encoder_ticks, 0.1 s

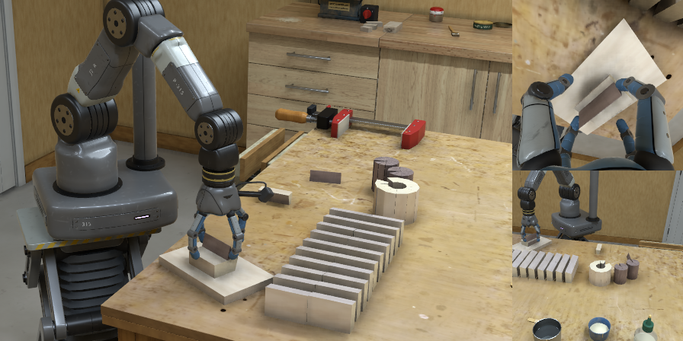R joints -27 29 103 0 47 97, 366 176 60, 0 0 -100, 34 -94 0, 90, tips 0 -52 123, 42 0 123, 0 52 123, -42 0 123. Torso joints 255. Camera 1717 -301 772, -86 35 -37, 37 93 3
1743,2383,3223,2052,2584,3146,90,0,-52,123,42,0,123,0,52,123,-42,0,123,255

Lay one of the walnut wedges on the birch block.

1743,2385,3223,2052,2583,3147,95,0,-56,123,45,0,123,0,55,123,-45,0,123,255
